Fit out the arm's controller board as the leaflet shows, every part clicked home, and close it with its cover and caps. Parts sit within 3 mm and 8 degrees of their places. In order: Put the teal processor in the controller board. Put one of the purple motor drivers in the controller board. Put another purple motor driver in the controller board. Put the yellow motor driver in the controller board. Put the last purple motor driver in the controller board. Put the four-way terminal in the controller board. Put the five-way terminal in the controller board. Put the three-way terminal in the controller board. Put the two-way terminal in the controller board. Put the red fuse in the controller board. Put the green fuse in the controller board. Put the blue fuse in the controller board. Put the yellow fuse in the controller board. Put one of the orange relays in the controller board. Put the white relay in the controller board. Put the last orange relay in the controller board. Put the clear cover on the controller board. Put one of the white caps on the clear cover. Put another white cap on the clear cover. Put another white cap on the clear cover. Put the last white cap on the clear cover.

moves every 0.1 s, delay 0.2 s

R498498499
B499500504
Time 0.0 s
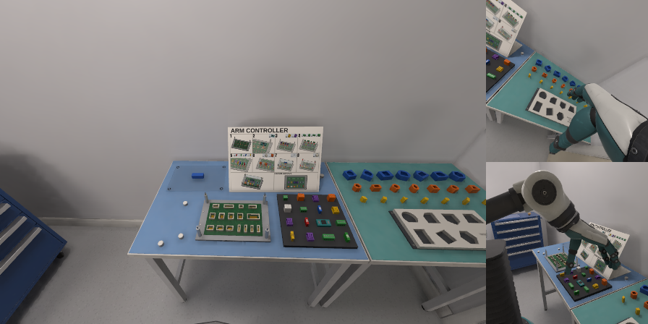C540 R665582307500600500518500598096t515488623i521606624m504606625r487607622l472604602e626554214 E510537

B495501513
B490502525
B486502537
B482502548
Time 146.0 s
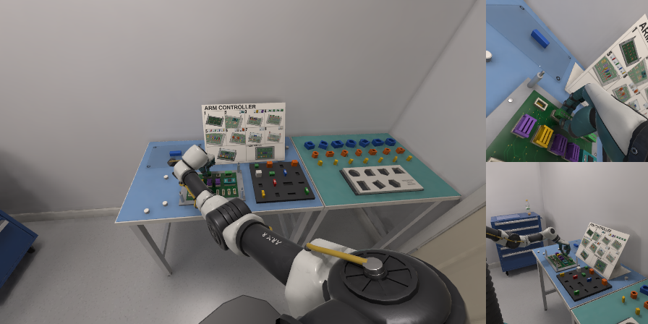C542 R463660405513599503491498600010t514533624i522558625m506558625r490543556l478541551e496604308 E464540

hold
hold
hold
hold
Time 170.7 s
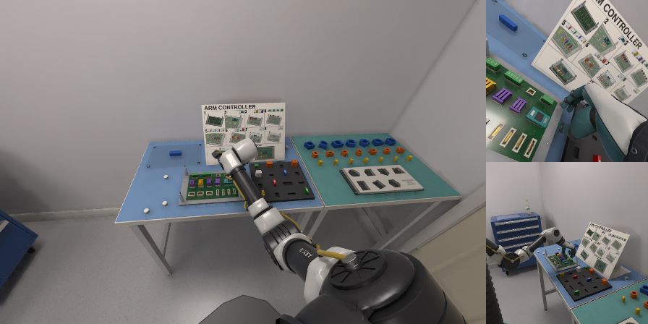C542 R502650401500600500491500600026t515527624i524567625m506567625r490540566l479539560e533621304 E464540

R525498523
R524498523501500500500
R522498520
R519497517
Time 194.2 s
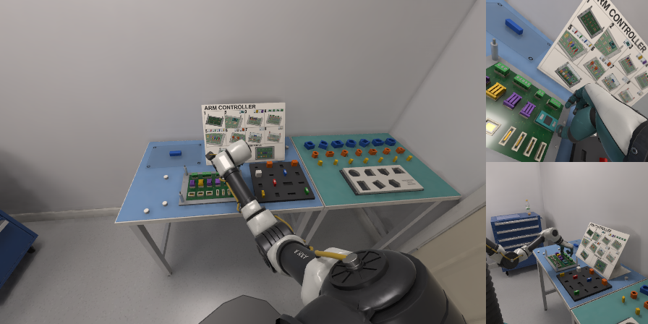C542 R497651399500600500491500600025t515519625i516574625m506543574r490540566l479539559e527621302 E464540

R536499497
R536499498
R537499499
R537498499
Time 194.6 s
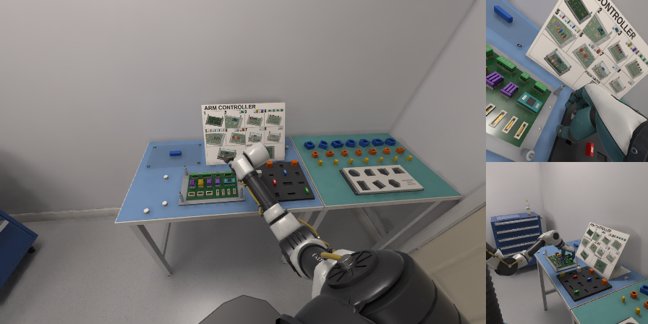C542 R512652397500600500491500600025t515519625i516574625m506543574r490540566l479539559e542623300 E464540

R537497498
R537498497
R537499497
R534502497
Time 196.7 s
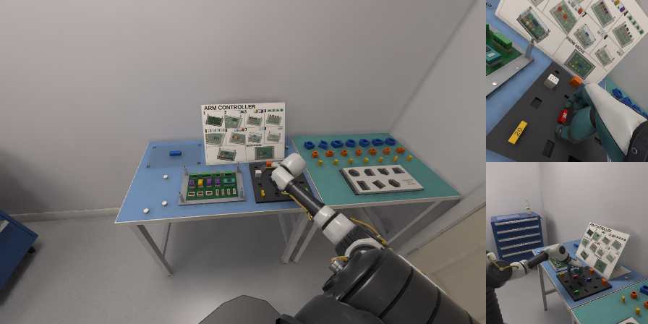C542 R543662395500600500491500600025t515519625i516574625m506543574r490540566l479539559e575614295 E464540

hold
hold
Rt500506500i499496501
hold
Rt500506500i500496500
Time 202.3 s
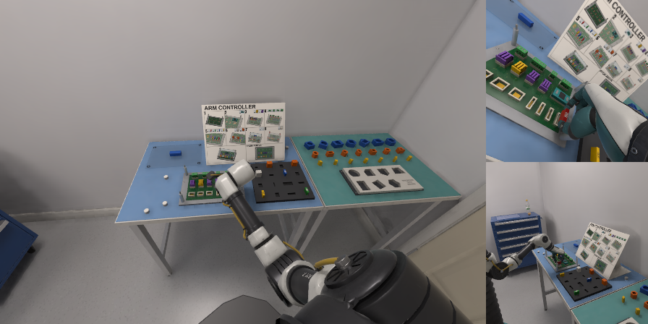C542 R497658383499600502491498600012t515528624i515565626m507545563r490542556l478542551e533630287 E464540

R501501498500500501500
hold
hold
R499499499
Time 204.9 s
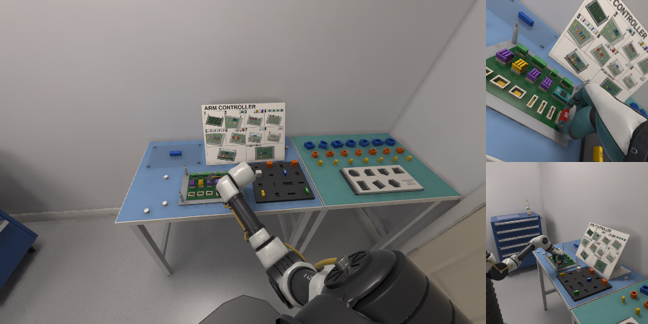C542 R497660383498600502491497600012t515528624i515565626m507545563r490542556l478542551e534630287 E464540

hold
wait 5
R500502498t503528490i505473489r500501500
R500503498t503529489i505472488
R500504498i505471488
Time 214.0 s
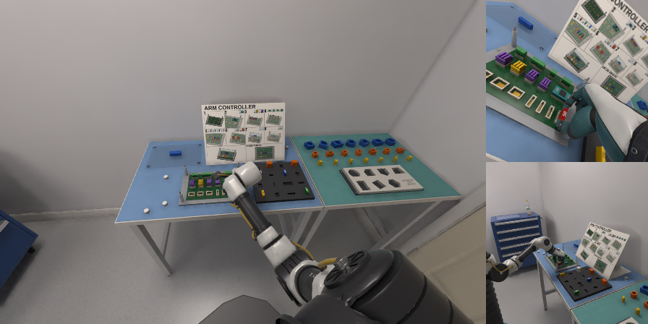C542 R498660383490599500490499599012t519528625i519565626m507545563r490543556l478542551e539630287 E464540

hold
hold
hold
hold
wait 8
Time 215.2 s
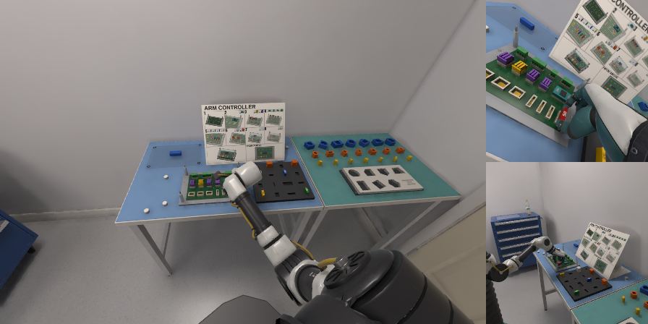C542 R498660383490599500489499599012t519528625i519565626m507545563r490543556l478542551e539630288 E464540

R500501499
hold
R500502499
hold
R500503499
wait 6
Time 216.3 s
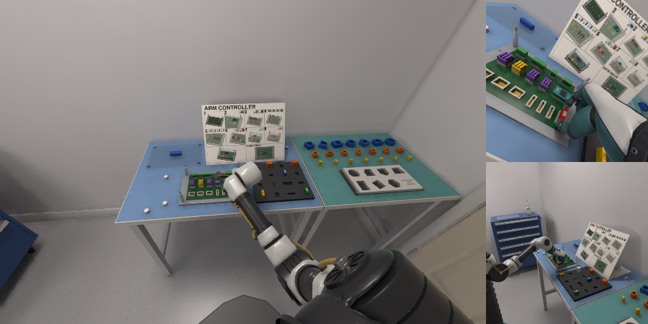C542 R498660383490599500489499599012t519528625i519565626m507545563r490543556l478542551e539630288 E464540

R500503499
hold
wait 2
R500502499
R500501499
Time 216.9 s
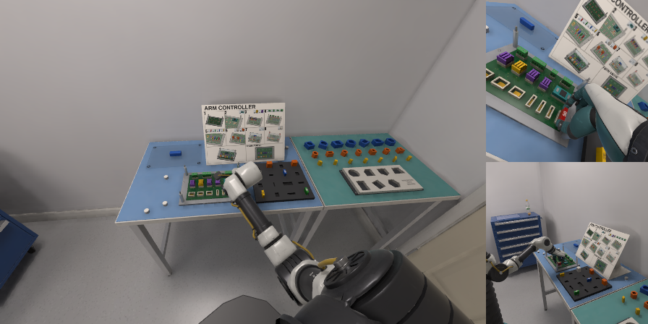C542 R498660383490599500489499599012t519528625i519564626m507545563r490543556l478542551e539630288 E464540

R500500498
hold
hold
hold
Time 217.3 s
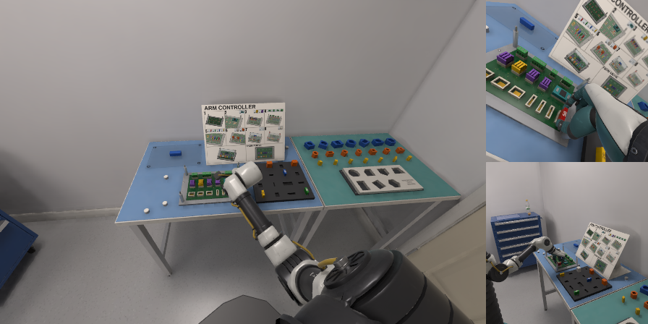C542 R498660383490599500489499599012t519528625i519565626m507545563r490543556l478542551e539630288 E464540

hold
R501500498t502529489i502471487
hold
hold
R501500499i505472488
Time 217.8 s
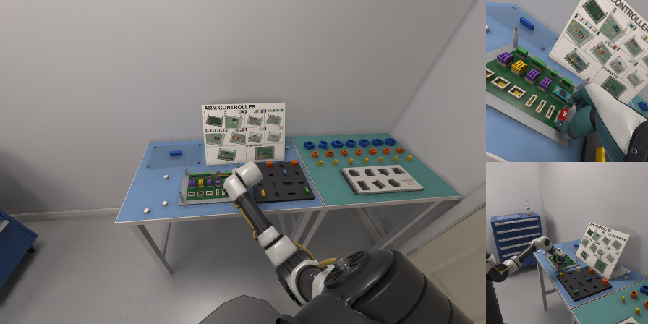C542 R498660383490599500489499599012t518528625i515564625m507545563r490543556l478542551e540630287 E464540

hold
hold
hold
hold
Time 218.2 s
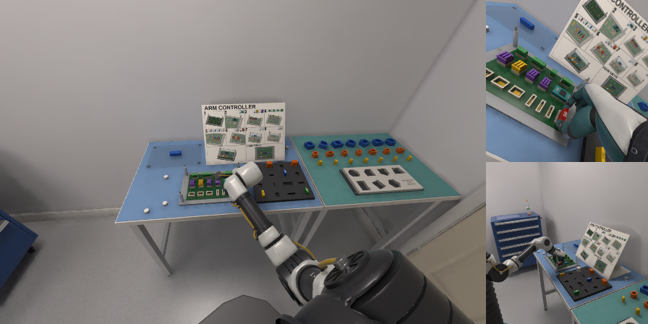C542 R499660383490599500489499599012t519528625i518565626m507545563r490543556l478542551e540630288 E464540

Rt501529489i501471487
hold
hold
hold
hold
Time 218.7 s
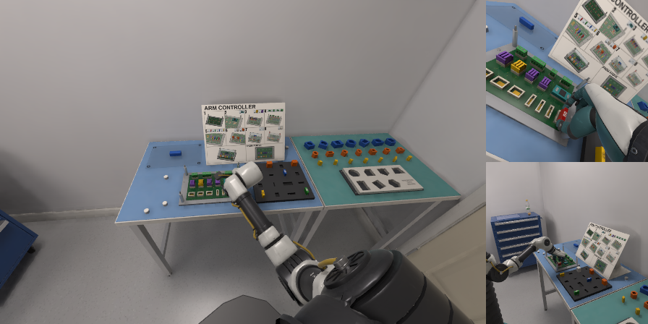C542 R499660383490599500489499599012t519528625i519564626m507545563r490543556l478542551e540630288 E464540

R499500498500500499500
hold
R499499499
hold
R500499499500500499500
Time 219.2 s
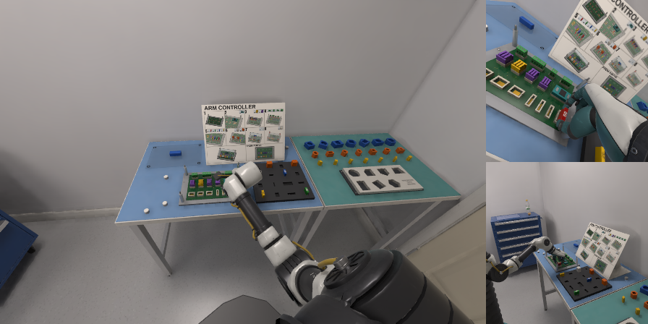C542 R498660383491600500489499599012t518528625i519565626m507545563r490543556l478542551e539630287 E464540

hold
hold
hold
R499499499
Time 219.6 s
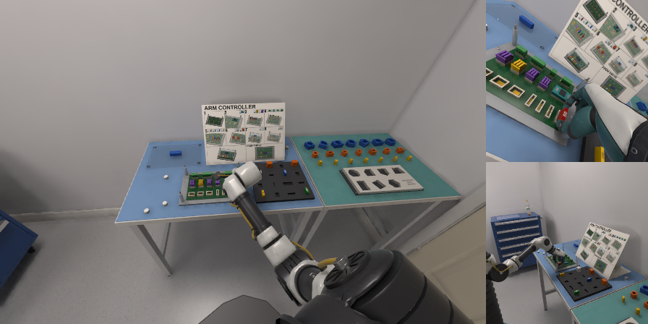C542 R499660383492600500489499599012t519528625i519564626m507545563r490543556l478542551e539630288 E464540

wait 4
R500498499
hold
hold
R499500499
R499501499
R500503498
Rt503529489i501471487
R500504498500500499500
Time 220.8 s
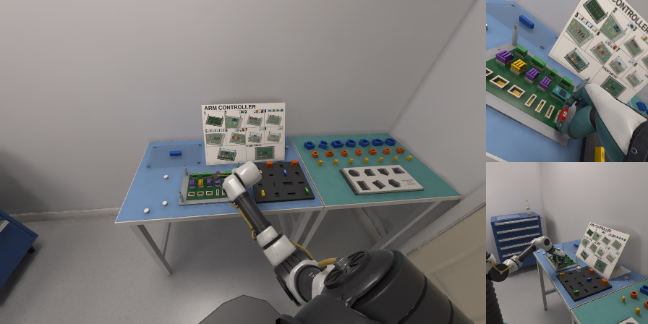C542 R498660383492600500489499599012t518528625i519564626m507545563r490543556l478542551e539630288 E464540

hold
R499505498
hold
hold
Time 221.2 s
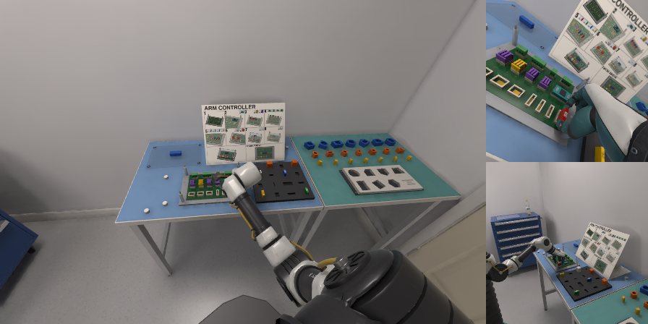C542 R498660383492600501489498599012t519528625i517564626m507545563r490543556l478542551e539630288 E464540

hold
hold
R500505498
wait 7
Rt501529489i503472488
hold
hold
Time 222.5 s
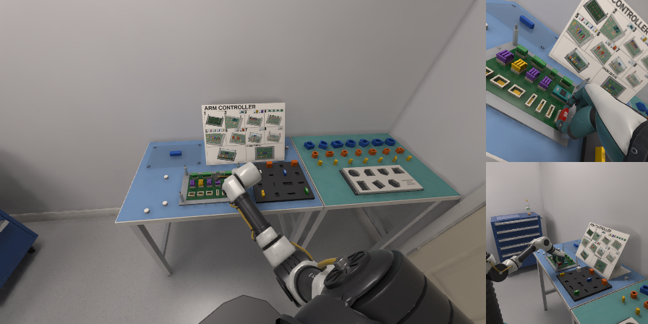C542 R498661383492600501489498599012t519528625i517564625m507545563r490543556l478542551e538630288 E464540

hold
R500505499
hold
hold
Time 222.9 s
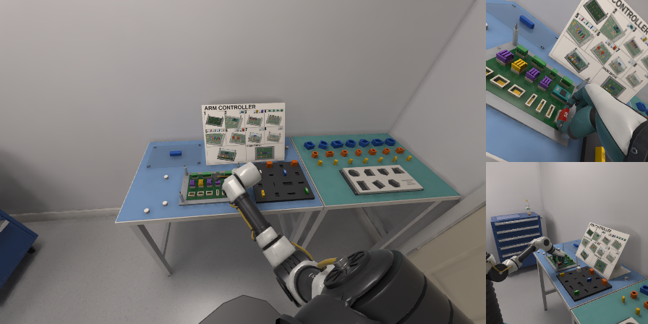C542 R498661383492600501489498599012t518528625i517564625m507545563r490543556l478542551e538630288 E464540

hold
hold
R500505498
hold
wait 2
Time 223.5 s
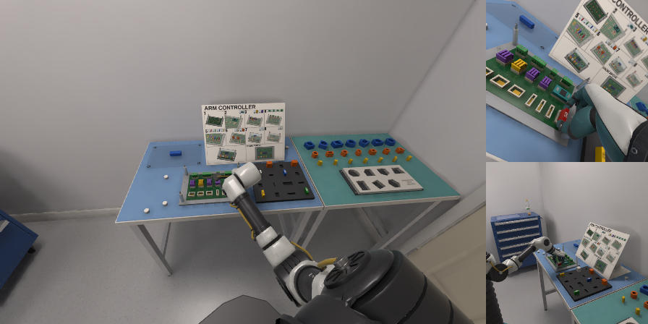C542 R498661383492600501489498599012t518528625i517564625m507545563r490543556l478542551e538630288 E464540

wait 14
Rt502531488i504470487
R500506498t502533487i504469486
Ri505468486
R500506498
hold
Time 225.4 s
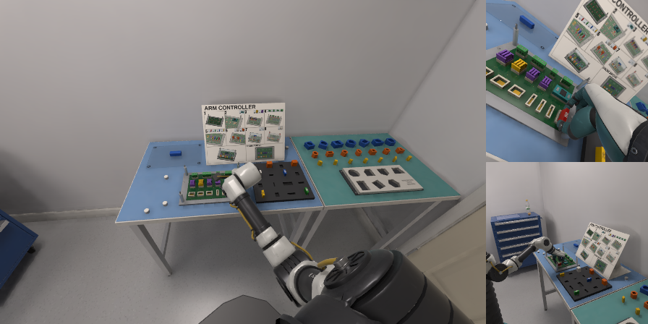C542 R498661383492600501489498599012t517528624i516564625m507545563r490543556l478542551e538630288 E464540

R500507499
hold
hold
R500506498
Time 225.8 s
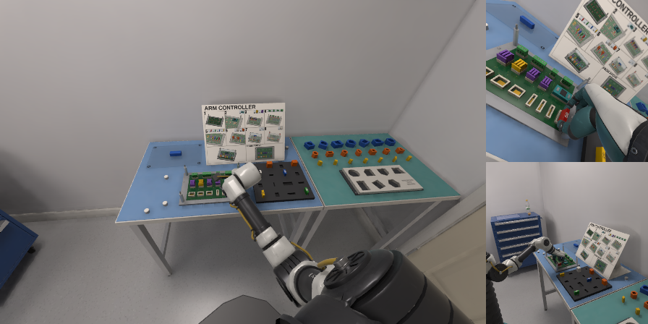C542 R498661384492600501489498599012t516528625i515564625m507545563r490543556l478542551e538630288 E464540

hold
R500506498
R500506498499500498500
R500506498
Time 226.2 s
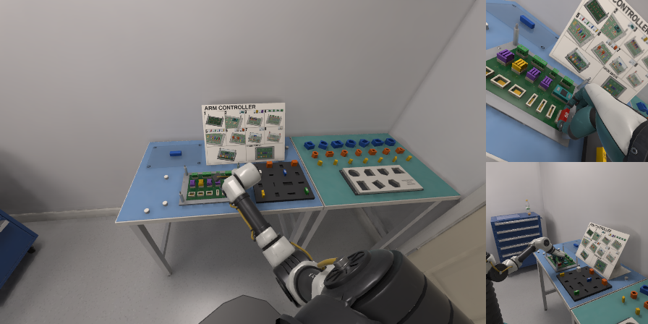C542 R498661383492600501489498599012t516528625i515564625m507545563r490543556l478542551e538630287 E464540

R499506498
hold
R500506498
R500507498
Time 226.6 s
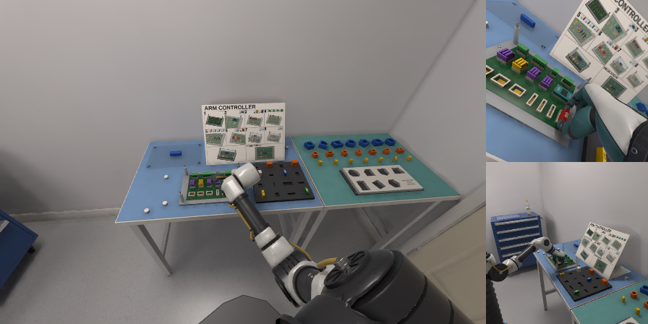C542 R498661383493600501489498599011t516528624i515564625m507545563r490543556l478542551e537630287 E464540

R500507498500500499500
hold
Rt501533487i506468485
hold
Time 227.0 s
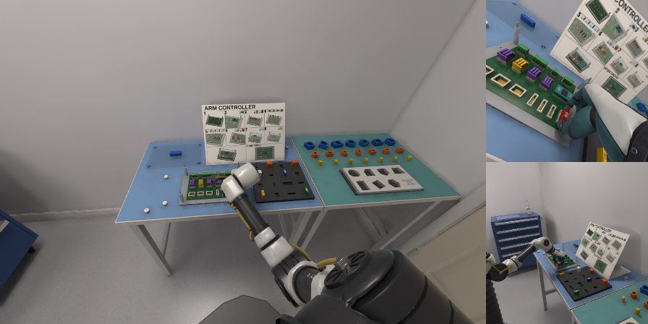C542 R498662384493600501489498599011t517528624i515564625m507545563r490543556l478542551e537630288 E464540

hold
hold
hold
R500505498
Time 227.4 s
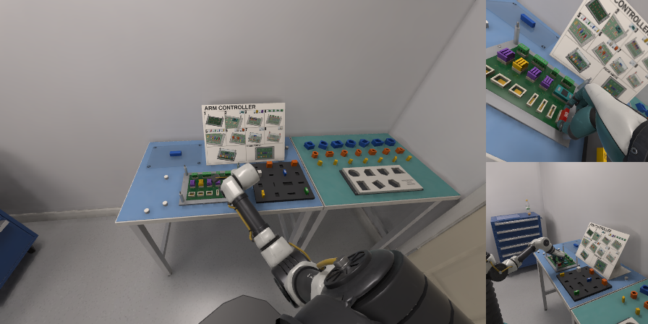C542 R498662384493600502489498599011t516528624i516564625m507545563r490543556l478542551e537630287 E464540

R500504498
R500503498
R500501498
R500501499
R499500499
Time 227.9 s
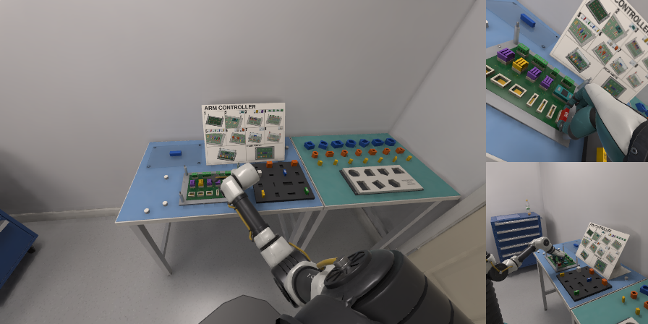C542 R498661383494600501489498599011t516528624i516564625m507545563r490543556l478542551e537630287 E464540

hold
hold
hold
R500498499
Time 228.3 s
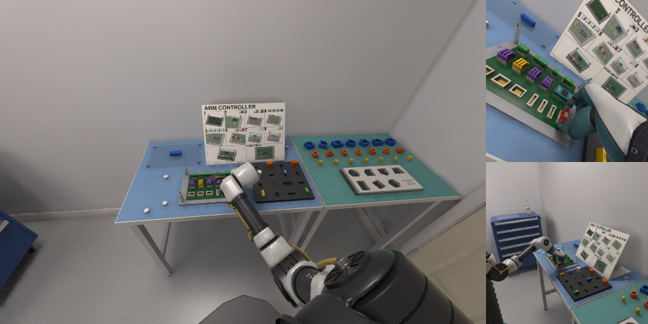C542 R498661383494600501489499599012t516528624i516564625m507545563r490543556l478542551e537630287 E464540

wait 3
Rt501521494i503480493
Rt500504499i500496499
Rt500498500i500502500
Rt500496500i500504500
Rt500492500i500507500m500500502r500499501l500499501
Rt500492500i500509500m500499506r500497503
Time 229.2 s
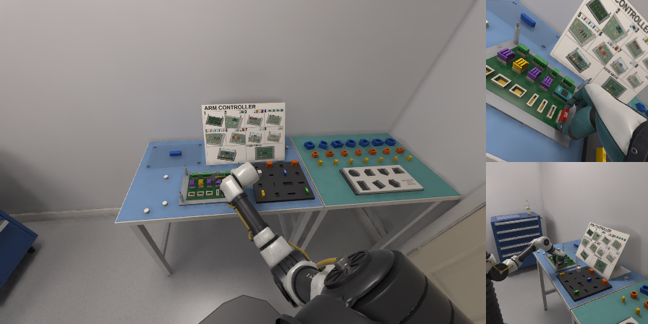C542 R498661383494600501489499599015t516526625i516566626m507545563r490543556l478542551e537630287 E464540

Rt499495500i499505500r500498506l501498505
Rt499499500m500500506r500499504l501499504
Rt500501500m499500506r500500503l501499506
Rr500500502
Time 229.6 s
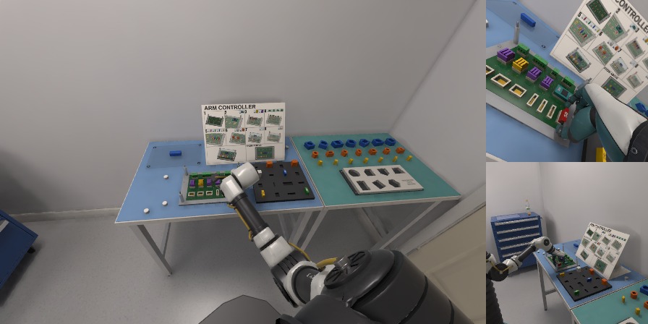C542 R498661383494600501489499599026t515518625i515574626m507544568r490540560l478540554e537630287 E464540

Rr500500502l500499504
Rr500500502l500500502
Rm500500501r500500502l500500501
Rr500500502
R499497499500500499500r500500502
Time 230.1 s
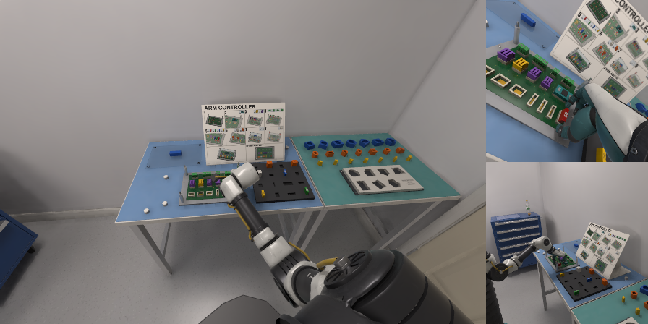C542 R498661383494600501489499599024t515519625i515574626m506543574r490540564l478539559e537630287 E464540

R499494499500501498500
R498490498500501497500
R498488498500501497500
R498488498499501497500
R498489499499501497500
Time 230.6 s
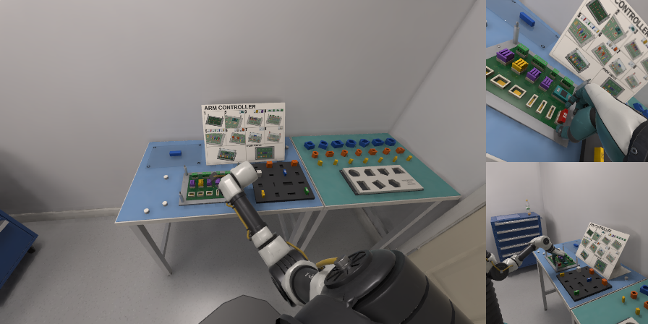C542 R497660383496600501490499599024t515519625i515574626m506543574r490540566l479539559e535630287 E464540

hold
R499496499
hold
hold
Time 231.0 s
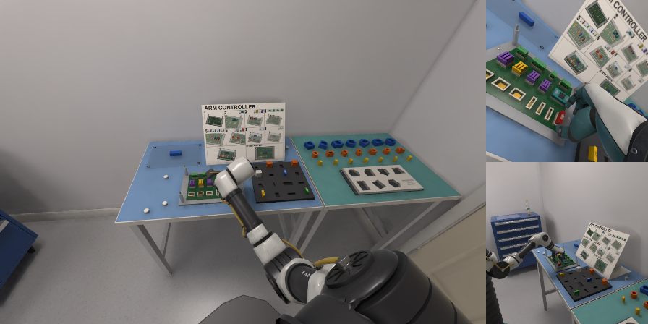C542 R497656383500600500491500600024t515519625i515574626m506543574r490540566l479539559e532630289 E464540

R500498499
R500497499
R500491500501500500500e501492500
R499481500e501482500
R499472499e500475500
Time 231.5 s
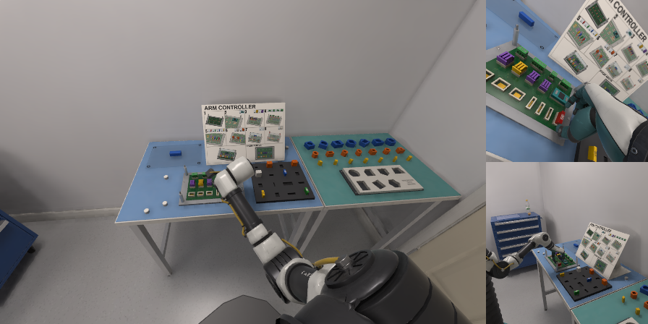C542 R497656383500600499491501600024t515519625i515574626m506543574r490540566l479539559e532630289 E464540

R500471498e500474501
R500474498e501475501
R500477499e501476500
R500480499e501477499
